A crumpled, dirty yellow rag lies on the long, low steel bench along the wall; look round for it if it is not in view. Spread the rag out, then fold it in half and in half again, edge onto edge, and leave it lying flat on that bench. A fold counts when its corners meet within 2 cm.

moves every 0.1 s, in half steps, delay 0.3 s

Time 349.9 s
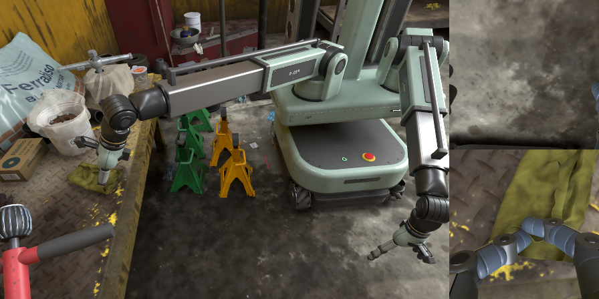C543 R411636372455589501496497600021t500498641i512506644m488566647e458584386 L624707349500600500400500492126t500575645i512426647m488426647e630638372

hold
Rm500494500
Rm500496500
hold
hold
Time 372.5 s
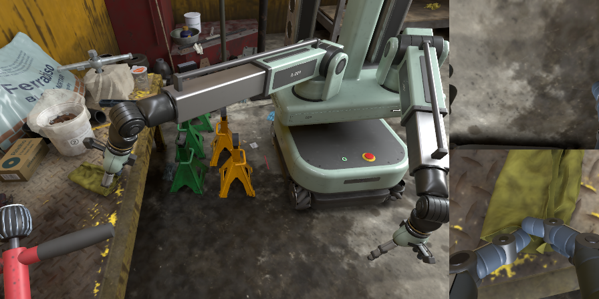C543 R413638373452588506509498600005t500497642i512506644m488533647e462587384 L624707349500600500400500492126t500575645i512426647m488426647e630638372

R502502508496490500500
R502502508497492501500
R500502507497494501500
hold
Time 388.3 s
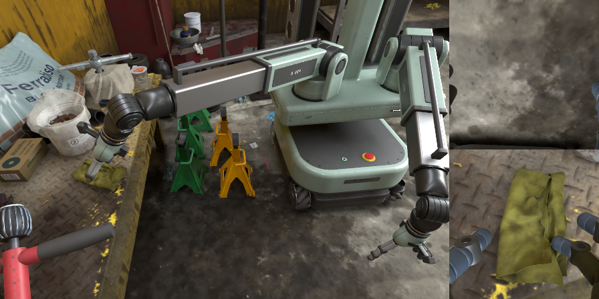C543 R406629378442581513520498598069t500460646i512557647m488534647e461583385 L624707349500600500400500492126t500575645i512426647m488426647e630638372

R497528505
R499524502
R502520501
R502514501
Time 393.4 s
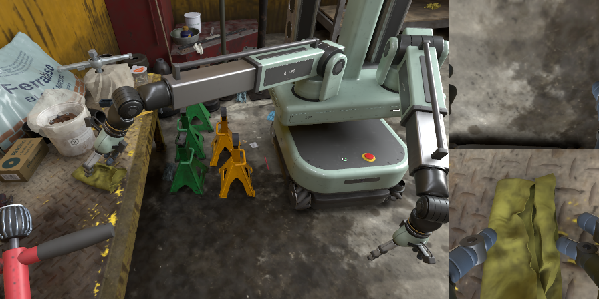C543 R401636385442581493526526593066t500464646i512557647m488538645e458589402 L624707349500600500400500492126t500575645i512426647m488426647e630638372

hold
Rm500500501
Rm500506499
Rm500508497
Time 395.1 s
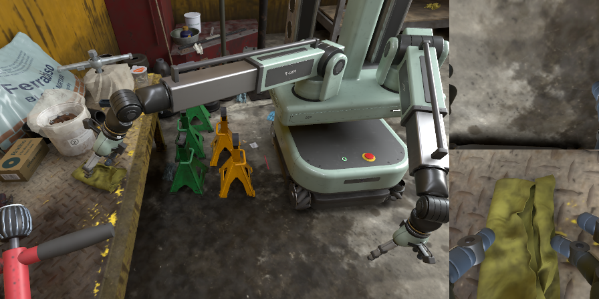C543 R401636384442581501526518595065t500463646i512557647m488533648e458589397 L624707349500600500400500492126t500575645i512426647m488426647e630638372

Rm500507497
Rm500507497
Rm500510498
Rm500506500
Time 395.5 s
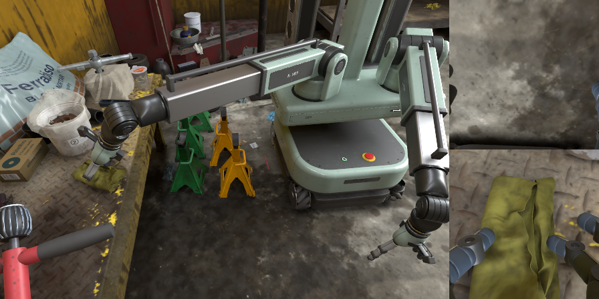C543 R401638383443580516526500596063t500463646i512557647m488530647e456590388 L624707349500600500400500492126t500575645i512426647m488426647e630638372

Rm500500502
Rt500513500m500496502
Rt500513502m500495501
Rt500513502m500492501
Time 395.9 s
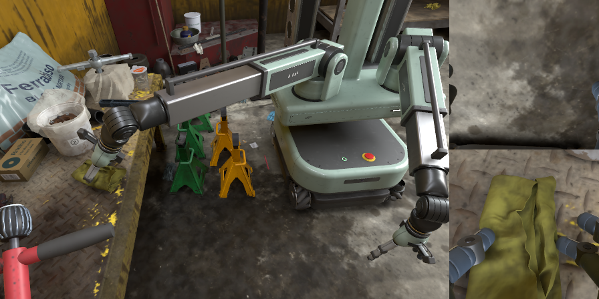C543 R401638383442580518526497596068t500463646i512557647m488539644e456591387 L624707349500600500400500492126t500575645i512426647m488426647e630638372

Rt500514500m500491501
Rt500516498m500490501
hold
Rm500496500
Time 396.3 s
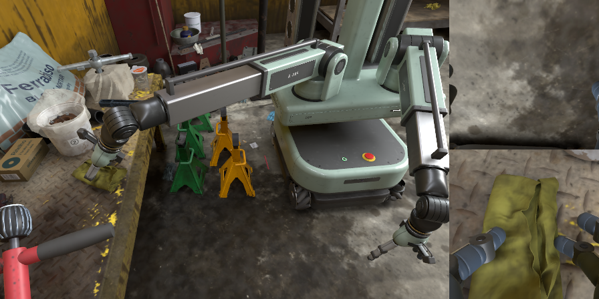C543 R401638383442580518526497596055t500475647i512557647m488536646e456591387 L624707349500600500400500492126t500575645i512426647m488426647e630638372

Rm500502499
Rm500507498
Rm500510498
Rm500511498
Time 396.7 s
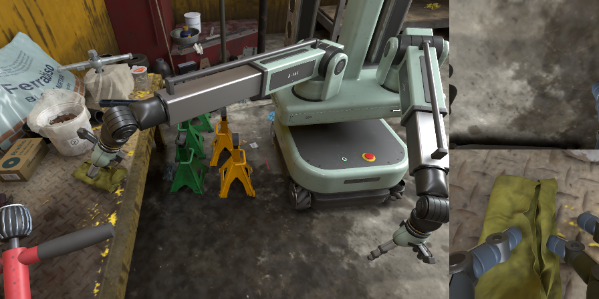C543 R401638383442580518526497596036t500490645i512557647m488529647e456591387 L624707349500600500400500492126t500575645i512426647m488426647e630638372

Rm500512499
Rm500503501
Rm500496502
Rm500493502
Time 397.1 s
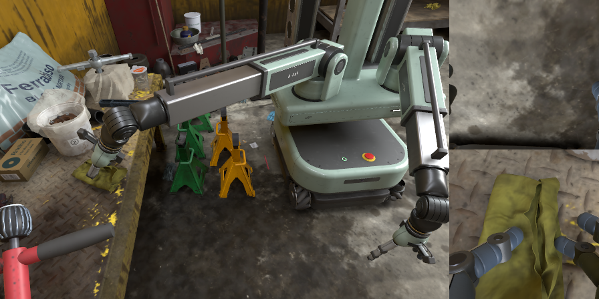C543 R401638383442580518526497596040t500490645i512557647m488538645e456591387 L624707349500600500400500492126t500575645i512426647m488426647e630638372

R500488500m500490501
R500478500m500488500
R504466500m500491500
R510460499m500499500
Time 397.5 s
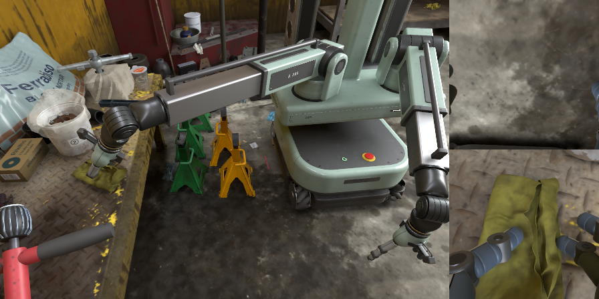C543 R401638383442580518526497596040t500490645i512557647m488538647e456591387 L624707349500600500400500492126t500575645i512426647m488426647e630638372

R513466498m500504500
Rm500505500
Rm500504500
hold
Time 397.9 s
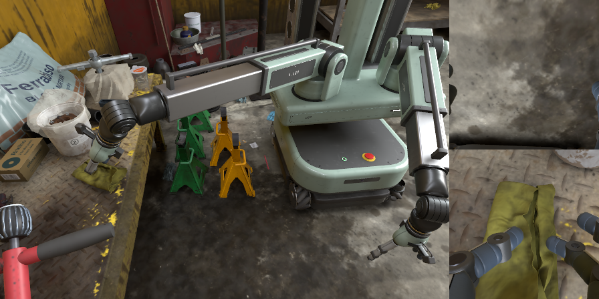C543 R402633383442580518526498596036t500491645i512557647m488530647e457587387 L624707349500600500400500492126t500575645i512426647m488426647e630638372

hold
Rt500487500
Rt500486500
Rt500485500
Rt500483500
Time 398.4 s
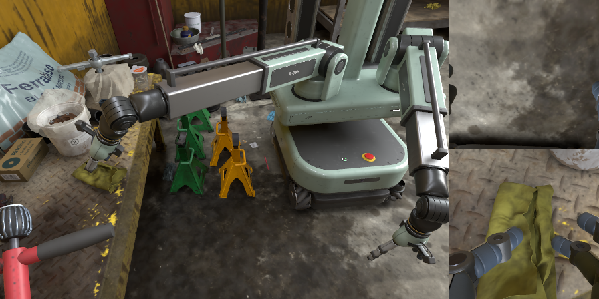C543 R402631383442580518526498596038t500491645i512557647m488534647e458585387 L624707349500600500400500492126t500575645i512426647m488426647e630638372

Rt500483500
hold
hold
Rt500498500
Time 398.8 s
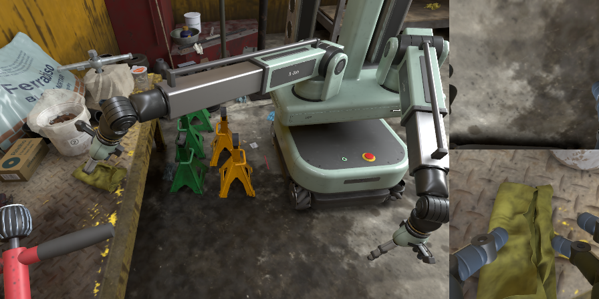C543 R402631383442580518526498596055t500474646i512557647m488534647e458585387 L624707349500600500400500492126t500575645i512426647m488426647e630638372

hold
hold
R516496493498506496500
R531496486497510494500
R544494480495514493500
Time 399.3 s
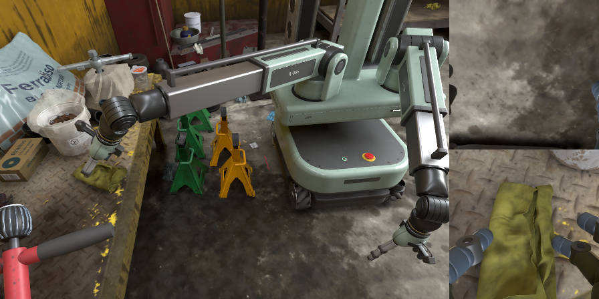C543 R402631383442580518526498596067t500461646i512557647m488534647e458585387 L624707349500600500400500492126t500575645i512426647m488426647e630638372

R549496480495516493500
R549496480493516491500
R546498481493516491500
R534508485
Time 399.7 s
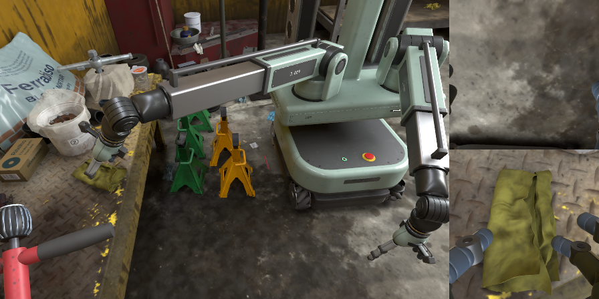C543 R407631381446582519532499595067t500461646i512557647m488534647e460584385 L624707349500600500400500492126t500575645i512426647m488426647e630638372

R518520492498506496500
R506528497
R503528499
R500522500
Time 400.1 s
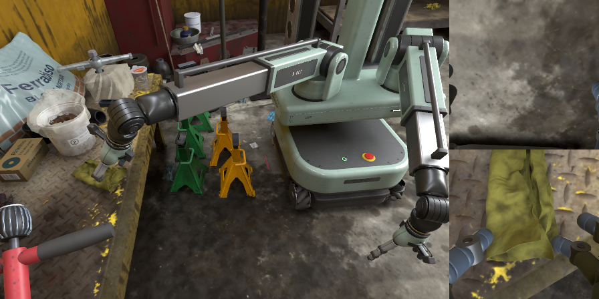C543 R414632378451585521539500592067t500461646i512557647m488534647e463583381 L624707349500600500400500492126t500575645i512426647m488426647e630638372

R500516500
hold
hold
hold
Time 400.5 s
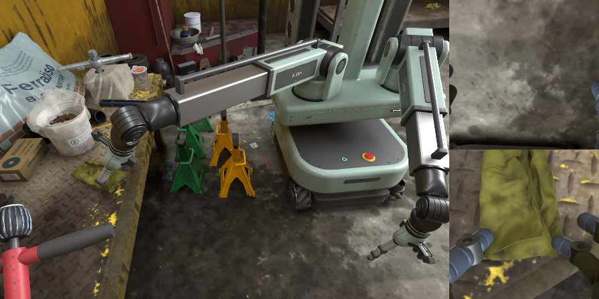C543 R415637378452585521540500592067t500461646i512557647m488534647e464587381 L624707349500600500400500492126t500575645i512426647m488426647e630638372

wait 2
Rt500517500
Rt500513502
Rt500513502
Rt500514500m500501500
Rt500516499
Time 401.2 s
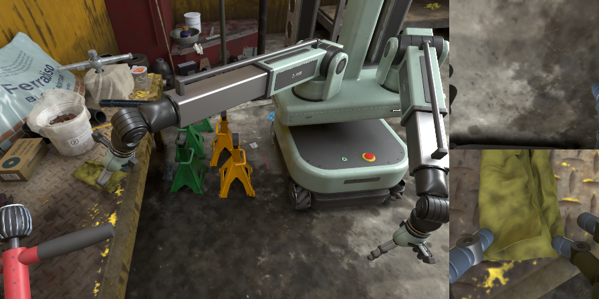C543 R415638377452585521540500592064t500464646i512557647m488534647e464588381 L624707349500600500400500492126t500575645i512426647m488426647e630638372

Rt500514498m500502500
hold
Rt500503499
hold
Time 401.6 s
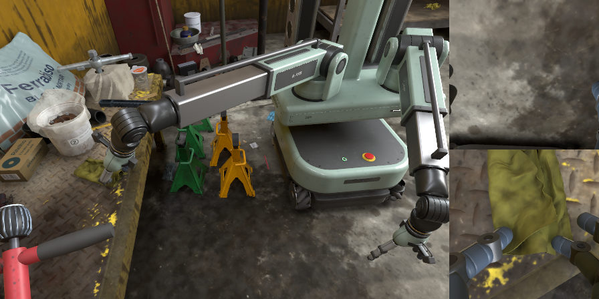C543 R415638377452585521540500592045t500483647i512557647m488534647e464588381 L624707349500600500400500492126t500575645i512426647m488426647e630638372

hold
Rt500487500
hold
Rt500486500
Rt500486500m500501501
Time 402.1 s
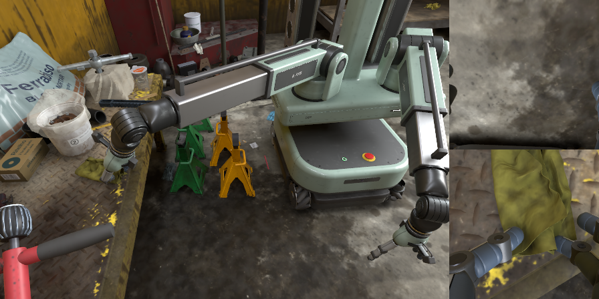C543 R415638377452585521540500592038t500491645i512557647m488535646e464588381 L624707349500600500400500492126t500575645i512426647m488426647e630638372

Rt500489500
hold
hold
hold
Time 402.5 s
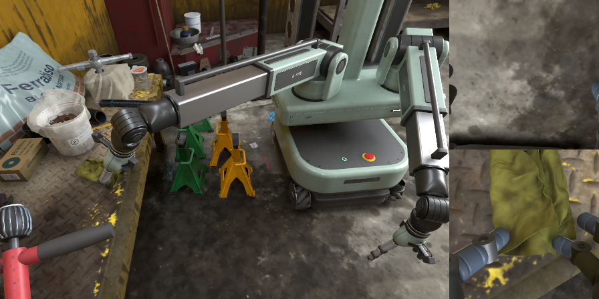C543 R415638377452585521540500592054t500475646i512557647m488535646e464588381 L624707349500600500400500492126t500575645i512426647m488426647e630638372

hold
R502490501m500502500
R502478501
R500464500m500501499
R497456501500498500500m500499499
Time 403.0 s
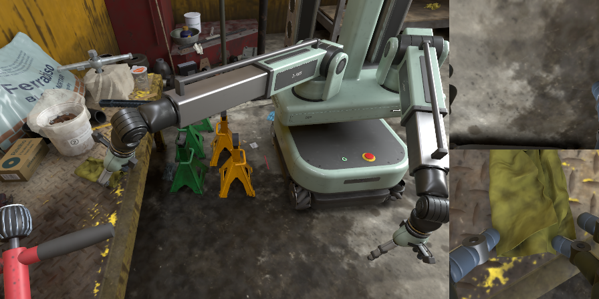C543 R415638377452585521540500592061t500468645i512557647m488534647e464588381 L624707349500600500400500492126t500575645i512426647m488426647e630638372

R486460504502488504500m500499500
R474468505502476508500
R463474508503466511500
R461476507503464511500
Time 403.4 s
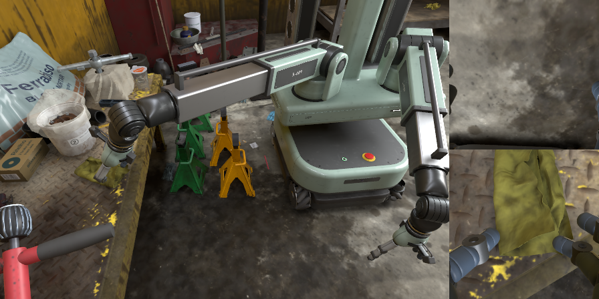C543 R414632378451585520539500592061t500468645i512557647m488535646e464584381 L624707349500600500400500492126t500575645i512426647m488426647e630638372

R471480506502474508500
R485488503501486505500
hold
hold
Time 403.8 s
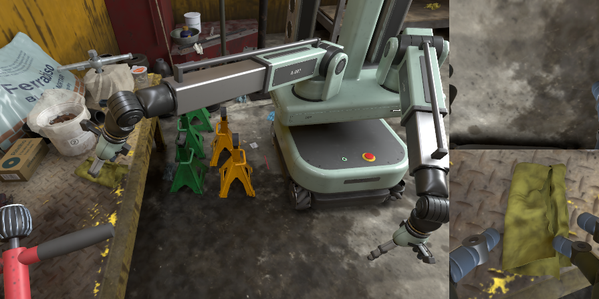C543 R409628379444582513522500598061t500468645i512557647m488535647e463582385 L624707349500600500400500492126t500575645i512426647m488426647e630638372

hold
R488502509501504503500
R474506520502508504500
R463510527503512506500
R461512528505514507500
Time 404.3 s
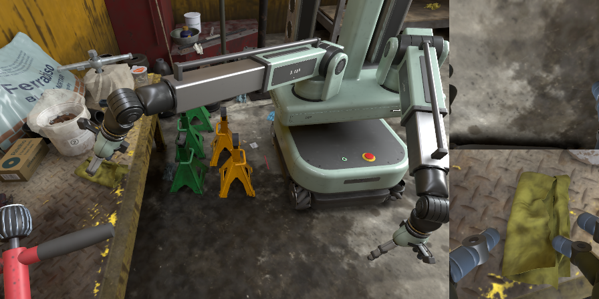C543 R407628379442581511518500598061t500468645i512557647m488535647e462582387 L624707349500600500400500492126t500575645i512426647m488426647e630638372

R462512529505514507500
R464514530505512507500
R475518523501510505500
R486524513
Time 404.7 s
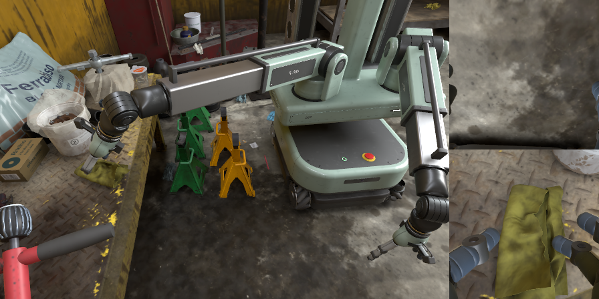C543 R402629382441579515524499597061t500468645i512557647m488535647e458584388 L624707349500600500400500492126t500575645i512426647m488426647e630638372

R495526504
R500526500
R501522498
R501516498
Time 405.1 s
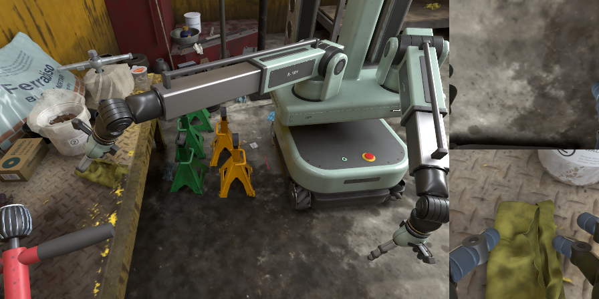C543 R397633386440577520530498595061t500468645i512557647m488535647e455588388 L624707349500600500400500492126t500575645i512426647m488426647e630638372

hold
hold
hold
hold
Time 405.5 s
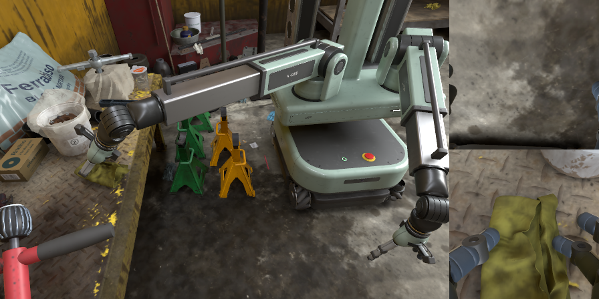C543 R397637386439577520530498595061t500468645i512557647m488535647e454592388 L624707349500600500400500492126t500575645i512426647m488426647e630638372

hold
R502498501497500501500
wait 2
R500500500m500499500
hold
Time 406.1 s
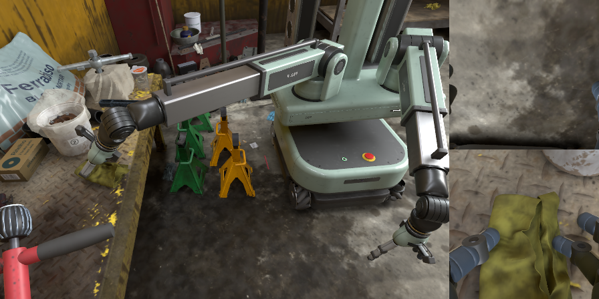C543 R397638386439577520530499595061t500468645i512557647m488535647e454592388 L624707349500600500400500492126t500575645i512426647m488426647e630638372

hold
Rt500514501
Rt500513502
Rt500513501
Rt500514499
hold
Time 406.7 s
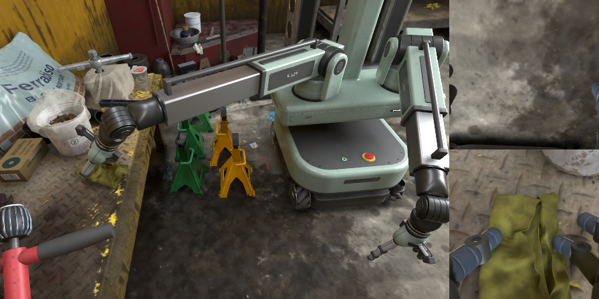C543 R397638387439577520530499595055t500474646i512557647m488534647e455592389 L624707349500600500400500492126t500575645i512426647m488426647e630638372

hold
hold
hold
hold
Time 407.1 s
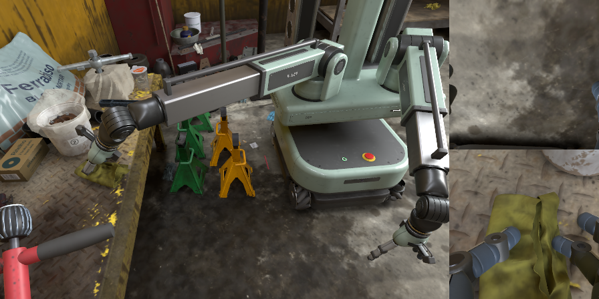C543 R397638387439577520530499595040t500489646i512557647m488534647e455592389 L624707349500600500400500492126t500575645i512426647m488426647e630638372

R499498502504492498500
R500496504507486495500
R500496507512486495500m500499499
R502498508513492498500
R504500509513496501500m500501500
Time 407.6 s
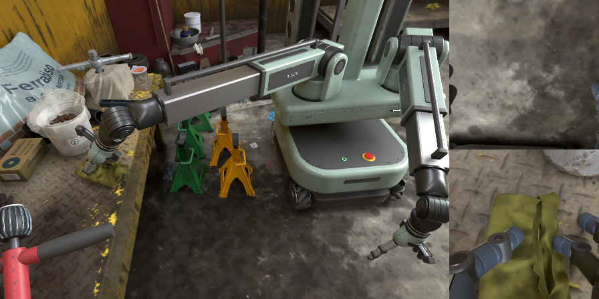C543 R397638387440577519528498596038t500491646i512557647m488534647e454592389 L624707349500600500400500492126t500575645i512426647m488426647e630638372

R505504507514498504500
R503506506516498505500
R503506502518498506500
hold
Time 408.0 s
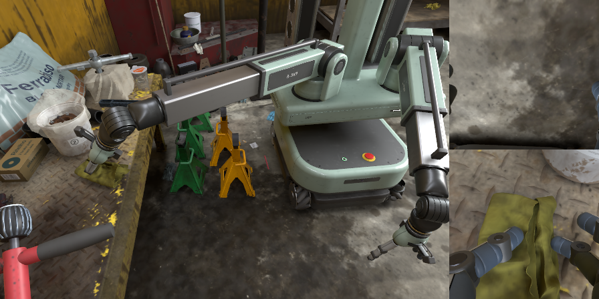C543 R397638388439576522523491597038t500491646i512557647m488534646e454592389 L624707349500600500400500492126t500575645i512426647m488426647e630638372

R502500501505500503500
R499492502492502498500
R499484502483502493500
R499476497
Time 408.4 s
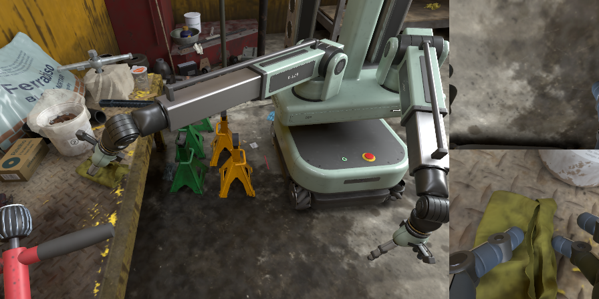C543 R397639389437573527522483596038t500491645i512557647m488535646e456595387 L624707349500600500400500492126t500575645i512426647m488426647e630638372

R503472488491500499500
R502476473491498504500
R502478462484496504500
R500480456478496501500
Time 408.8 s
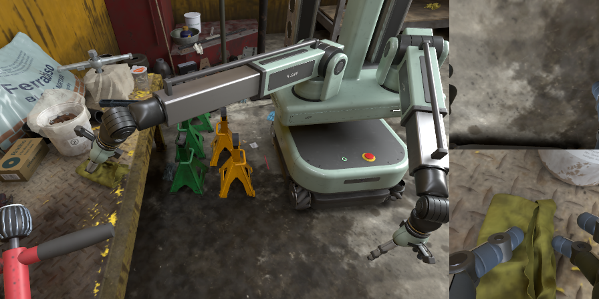C543 R397637388439576523523489597038t500491646i512557647m488535646e455592389 L624707349500600500400500492126t500575645i512426647m488426647e630638372

R502484457478494501500
R502498469484496500500
R501514482
R501522494
